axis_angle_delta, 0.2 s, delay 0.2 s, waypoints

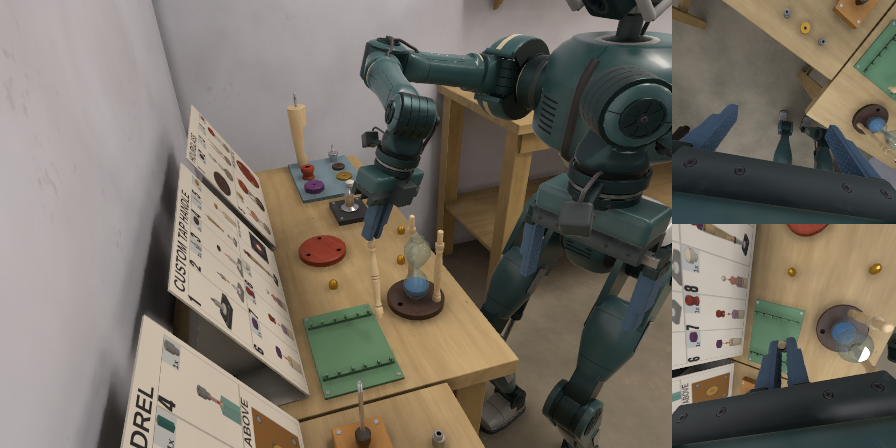R 551 -95 1012, 24 -18 -95, -97 -10 -22, 8. L 519 237 1080, 1 0 -100, 0 -100 0, 110. Base. Camera 946 418 1423, -46 -72 -52, -82 57 -7

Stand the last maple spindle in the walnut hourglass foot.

right position: -3.6 2.2 -0.5; rotation: -0.92 0.37 0.15 22.7; gripper: 0.0
left position: 0.0 0.0 0.0; rotation: -0.26 0.96 0.06 0.4
base: -0.1 0.0 0.0
